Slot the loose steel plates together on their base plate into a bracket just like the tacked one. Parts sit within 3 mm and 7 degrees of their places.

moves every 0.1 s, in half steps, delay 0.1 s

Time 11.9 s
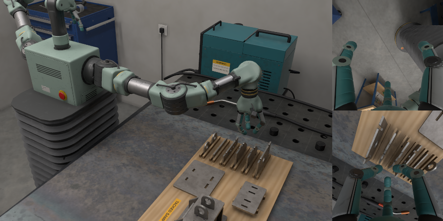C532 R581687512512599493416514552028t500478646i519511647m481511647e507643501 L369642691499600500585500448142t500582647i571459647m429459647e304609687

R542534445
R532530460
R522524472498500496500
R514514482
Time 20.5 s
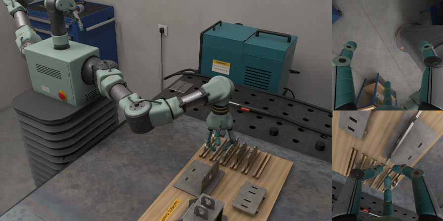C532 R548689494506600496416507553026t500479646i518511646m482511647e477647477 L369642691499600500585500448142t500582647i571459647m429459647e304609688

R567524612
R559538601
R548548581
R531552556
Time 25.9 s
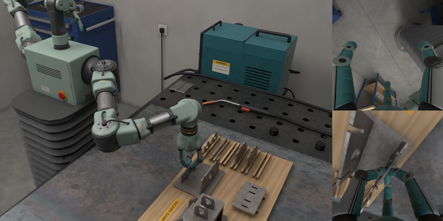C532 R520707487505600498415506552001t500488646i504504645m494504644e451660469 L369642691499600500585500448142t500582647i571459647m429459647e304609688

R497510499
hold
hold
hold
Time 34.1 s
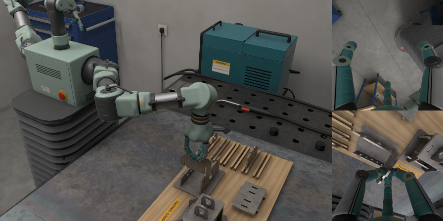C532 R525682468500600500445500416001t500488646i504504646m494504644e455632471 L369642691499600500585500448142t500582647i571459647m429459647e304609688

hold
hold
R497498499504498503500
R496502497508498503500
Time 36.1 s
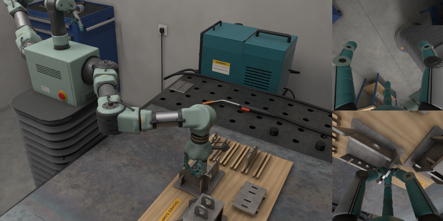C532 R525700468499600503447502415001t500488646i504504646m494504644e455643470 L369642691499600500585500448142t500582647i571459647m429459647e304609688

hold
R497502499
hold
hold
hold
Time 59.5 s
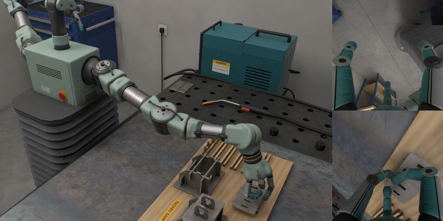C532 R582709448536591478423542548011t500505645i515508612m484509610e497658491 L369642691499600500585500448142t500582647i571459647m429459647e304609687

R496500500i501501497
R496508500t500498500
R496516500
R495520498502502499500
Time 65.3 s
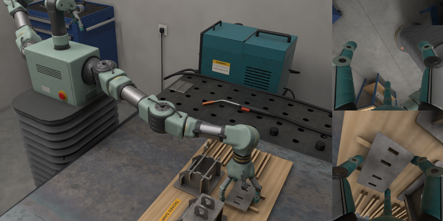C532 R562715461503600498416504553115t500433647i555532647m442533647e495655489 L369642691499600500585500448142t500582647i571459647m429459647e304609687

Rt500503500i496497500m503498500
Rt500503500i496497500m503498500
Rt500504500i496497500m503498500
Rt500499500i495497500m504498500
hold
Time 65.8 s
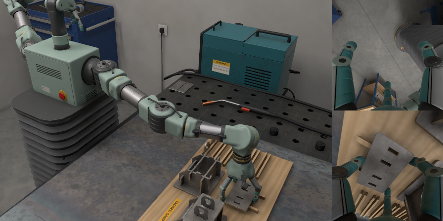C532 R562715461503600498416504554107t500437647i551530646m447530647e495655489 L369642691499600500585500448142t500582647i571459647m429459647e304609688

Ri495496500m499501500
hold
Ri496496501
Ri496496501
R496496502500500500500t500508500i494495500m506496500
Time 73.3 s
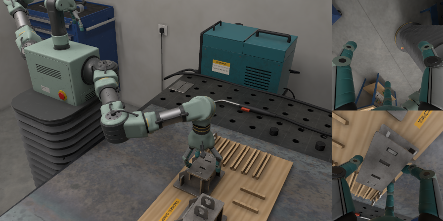C532 R530699480504600502415502552086t500431646i529529645m467528646e458651470 L369642691499600500585500448142t500582647i571459647m429459647e304609688

R503498496t500494501i532508500m473508499
R502498495t500499501i521506499m486502500
Rt500505500i516502498m498497500e503510501
Rt500507500i503497500m502497501
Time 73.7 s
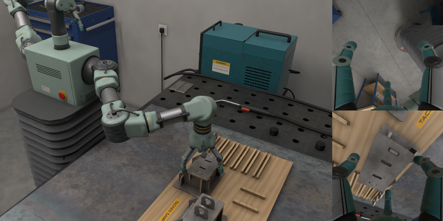C532 R530699480504600502415502553129t500424647i559538646m439537646e459651470 L369642691499600500585500448142t500582647i571459647m429459647e304609688

Rt500507500i498495501
Rt500504500
Ri496498501
Ri498499500
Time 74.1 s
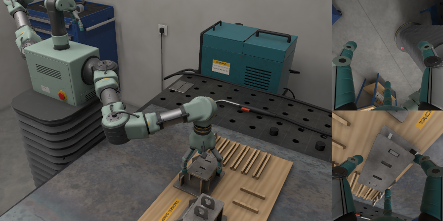C532 R530699480504600502415502552122t500432647i561535647m441534647e459652471 L369642691499600500585500448142t500582647i571459647m429459647e304609688

R497486499t500505500i493496500m507496500
R498466501t500510500i490494500m510494500
R501452506t500510500i495497500m510494500
R504448514499500498500t500508500i503501500m510494500
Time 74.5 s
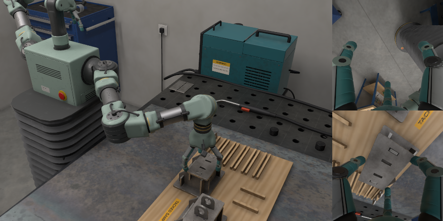C532 R530697480504600502415502552106t500439647i553532647m448530647e459651471 L369642691499600500585500448142t500582647i571459647m429459647e304609688

R514454533496500497500t500505500m510494500
R524458560494500496500t500504500m510494500
R531468589491502495500t500506500m510494500
R537482615490502494500t500507500m510494500e569502525
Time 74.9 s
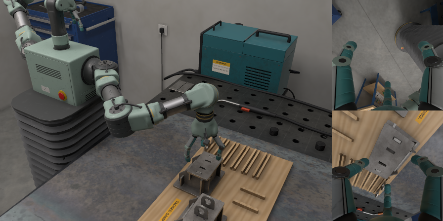C532 R533689486506600500415505552096t500446647i558533647m459523647e462646471 L369642691499600500585500448142t500582647i571459647m429459647e304609688

R536502631490502494500t500507500m511494500e578518529
R528518639493500494500t500506500m511494500e580526533
R517532629t500511500m511494500e574530534 Le500496500
R503544614t500511500m511494500
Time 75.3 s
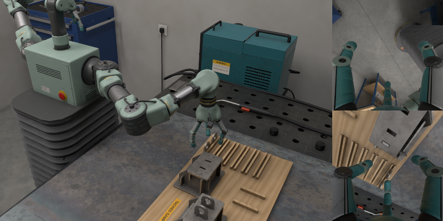C532 R539690507509599495416510553081t500454647i558533647m472516647e474648476 L369642691499600500585500448142t500582647i571459647m429459647e304609688

R494550585t500512500m505497500
R489548556t500512500m505497500
R490538529t500512500m503498500
R493522514t500507500i499499500m502499499
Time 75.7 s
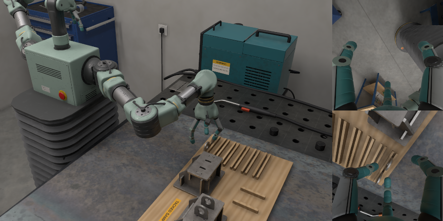C532 R539697520509599494416511553066t500468647i558533647m479512647e481653479 L369642691499600500585500448142t500582647i571459647m429459647e304609687

Rt500505498i488493501m510494496
Rt500503500i497499500m501500500
Rt500504500i492496500
Ri491495500
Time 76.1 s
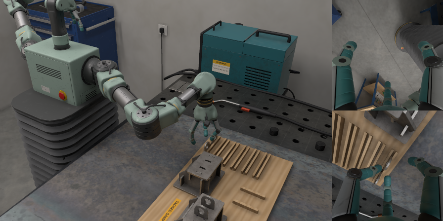C532 R539700522509599494416510552051t500477646i552530647m485509646e482655480 L369642691499600500585500448142t500582647i571459647m429459647e304609687

hold
Ri490494500m499500500
Ri490494499
Ri490494499
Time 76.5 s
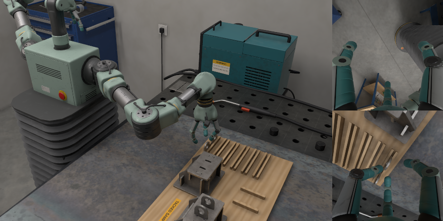C532 R539700522509599495415510552043t500479646i541524647m482511647e482655480 L369642691499600500585500448142t500582647i571459647m429459647e304609687

Ri489494500
Ri490494500
Ri490494500
Ri490494500
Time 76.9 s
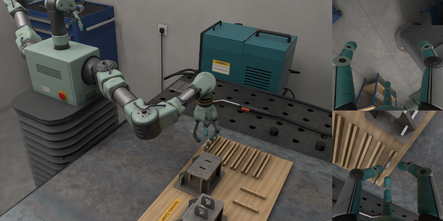C532 R539700522509599495415510552035t500479646i530518647m482510647e482655480 L369642691499600500585500448142t500582647i571459647m429459647e304609687

R497498499t500502499i498499499m503498499
R497508499t500508497i493496497m510494496
R497522499t500504500i496498500m504498500
R497530499i498499501m502499501
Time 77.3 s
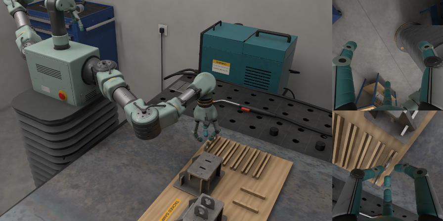C532 R539701522509599495415510552021t500484645i521512645m487507645e481655480 L369642691499600500585500448142t500582647i571459647m429459647e304609687

R497534499t500501502i499499502m501500502
R499528498t500503501i497498501m503498501
R499520498t500504500i496498500m504498500e498520501
R499512498t500505500i495497500m504497500e501514502
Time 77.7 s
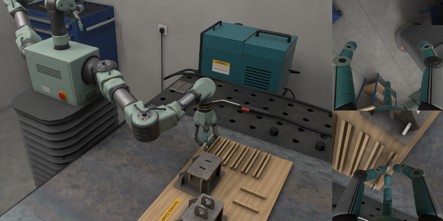C532 R539707522509599495415510552017t500486647i519511647m489507647e481657479 L369642691499600500585500448142t500582647i571459647m429459647e304609687

Rt500501500i495497500m501500500
Rt500499500i495497500
Ri495497500
Ri495497500
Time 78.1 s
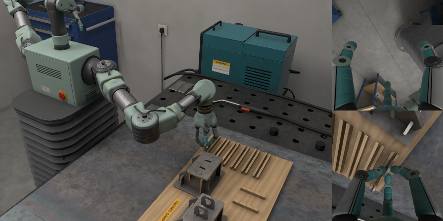C532 R539708522509599495415510552011t500486647i513508647m490507647e481659480 L369642691499600500585500448142t500582647i571459647m429459647e304609687

Ri495497500
Ri494497500
Ri494496499
R497488499t500507497i493495495m507495496
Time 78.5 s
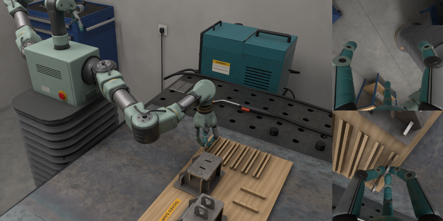C532 R539708522509599495416510552008t500485647i508505648m490507647e481659480 L369642691499600500585500448142t500582647i571459647m429459647e304609687

R497468499500496500500t500513494i487491490m515491491
R499440494500486500500t500519489i482488484m521487485
R503408483500466500500t500518490i483488486
R508392465500448500500i483488487e490436494 Le500500500
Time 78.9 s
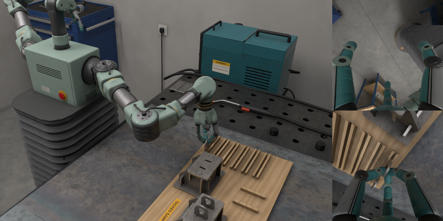C532 R539703521509599495413510549002t500488646i505504645m494504645e481657479 L369642691499600500585500448142t500582647i571459647m429459647e304609687

R508392447500430500500e476432487
R507404430500422500500e469434486
R501422418500418500500e453438480
R495438410499416498500e451446481
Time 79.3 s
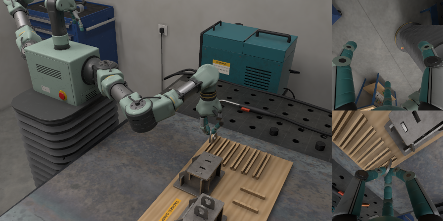C532 R541686513510600499401510514001t500488646i505504645m495504645e478646478 L369642691499600500585500448142t500582647i571459647m429459647e304609687

R489450406499414498500
R482462402499414498500
R477470400500414500500
R471480397500416500500
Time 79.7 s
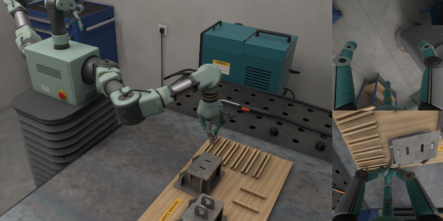C532 R539679498510599503406510467001t500488646i505504645m495504645e470637475 L369642691499600500585500448142t500582647i571459647m429459647e304609688

R466490390500416500500e451470490
R462502392499422498500
R462514405499434498500
R468526427499448498500i484487487
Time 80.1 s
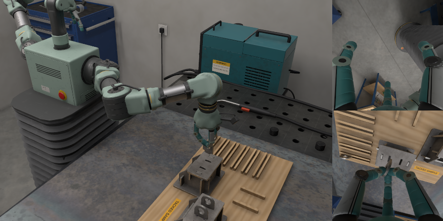C532 R534678481507599507430510429001t500488646i505504645m495504645e461632473 L369642691499600500585500448142t500582647i571459647m429459647e304609687

R478532453500464500500
R485532474500476500500
hold
hold
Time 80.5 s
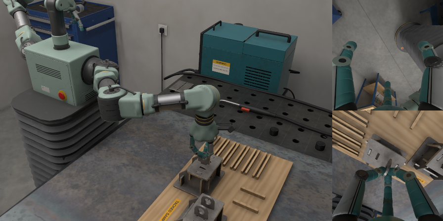C532 R531683473506599509446510416001t500488646i506504645m495504645e458632472 L369642691499600500585500448142t500582647i571459647m429459647e304609687

hold
R497498499
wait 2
R496500497501502502500
R497502495503504505500t499518490i485487488
R497506495
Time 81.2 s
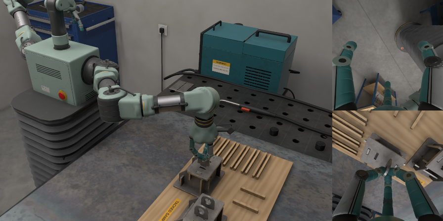C532 R530684473506599509447510416001t500488646i506504645m495504645e457633472 L369642691499600500585500448142t500582647i571459647m429459647e304609687

R498508496
R497510499
R497512499
R496512500
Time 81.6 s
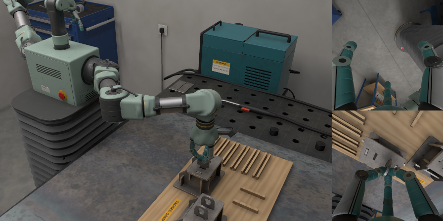C532 R530686472503599510445510417001t500488646i506504646m495504645e459633472 L369642691499600500585500448142t500582647i571459647m429459647e304609687

R497512499
hold
hold
hold
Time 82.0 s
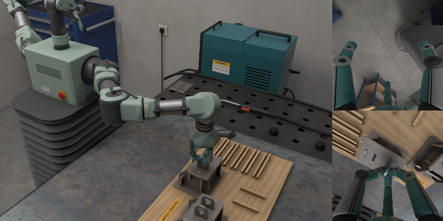C532 R530688472503599510445510417001t500488646i506504646m495504645e458634472 L369642691499600500585500448142t500582647i571459647m429459647e304609687

R497498499
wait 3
R496496497t499516491i487489490m515490489
Rt500507497i495495497m506496496
Rt500499500i501500500m499500500
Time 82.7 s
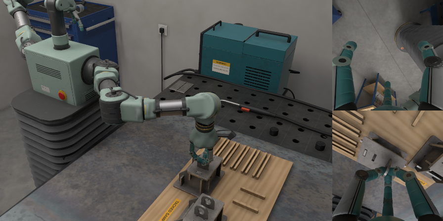C532 R530689472503599510445510417001t500488646i506504646m495504645e458635472 L369642691499600500585500448142t500582647i571459647m429459647e304609687

Rt500498500i501501500m498501500
Rt500497500i502501500m498501500
Rt500497500i503502500m497502500
Rt500496500i507503500m494503501
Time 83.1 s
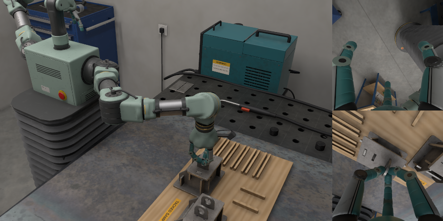C532 R530688472503599510445510417007t500484647i508505646m493506645e458634471 L369642691499600500585500448142t500582647i571459647m429459647e304609687

Ri507503500m494503501
Rt500500499m495502501
R497486499500502500500t500498500i506503501m494502501
R497464499500504500500e502486504
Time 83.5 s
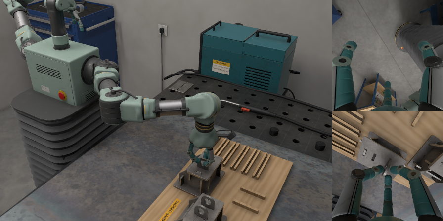C532 R530688472503599510445510417018t500481646i514508646m487509646e458634471 L369642691499600500585500448142t500582647i571459647m429459647e304609687

R501442506500510500500
R506426517500520500500i501501500m498501500
R515426537500530500500
R526434559500540500500
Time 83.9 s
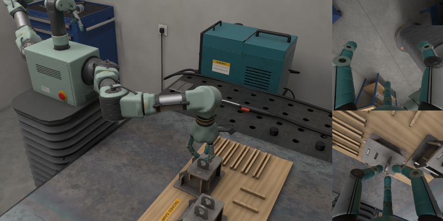C532 R531681473504599509441510420025t500479647i518510647m482510647e459631472 L369642691499600500585500448142t500582647i571459647m429459647e304609687

R535450583500550500500e537490513
R544470603499562498500e551508514
R549490616499572498500e560528514
R547506622499580498500
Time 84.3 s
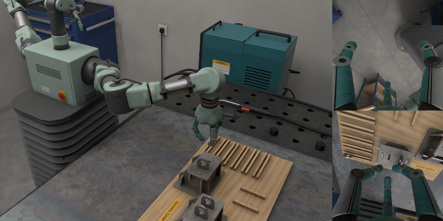C532 R536673485506600508423509437026t500479647i518510647m482511647e464628475 L369642691499600500585500448142t500582647i571459647m429459647e304609687

R542520622499584498500
R537530620499584498500
R533540617499584498500e579550531
R529550617499584498500e582556537
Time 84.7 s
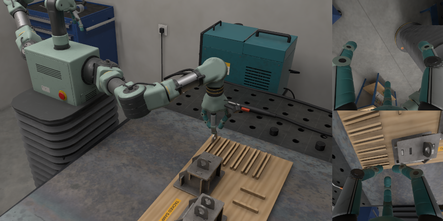C532 R544675504509600503403510477026t500479647i518510647m482511647e475633478 L369642691499600500585500448142t500582647i571459647m429459647e304609687

R523560618499582498500
R518570618499580498500
R509576607500570500500
R501576590500558500500
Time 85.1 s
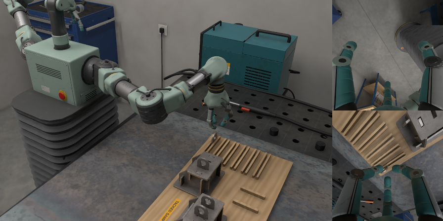C532 R548683521510599498402510517026t500479647i518510647m482511647e488642484 L369642691499600500585500448142t500582647i571459647m429459647e304609687

R494570567500544500500
R492560544499532498500
R493542523499520498500
R494524512
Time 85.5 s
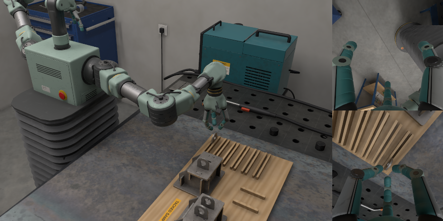C532 R549697536509599494413510549026t500479647i518510647m482511647e495648489 L369642691499600500585500448142t500582647i571459647m429459647e304609687

R497508504502504499500
hold
hold
hold
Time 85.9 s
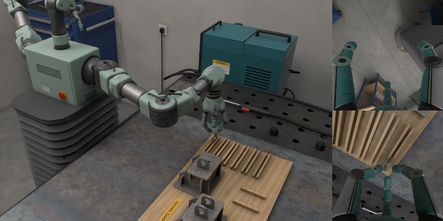C532 R549700537509599494416511553026t500479647i518510647m482511647e496649489 L369642691499600500585500448142t500582647i571459647m429459647e303609687

R496510500t500505500i495497500m504497500e502512504
R496522500
R496532502t500505500m505497500
R498532501500500500500t500505500i495497500m505498500
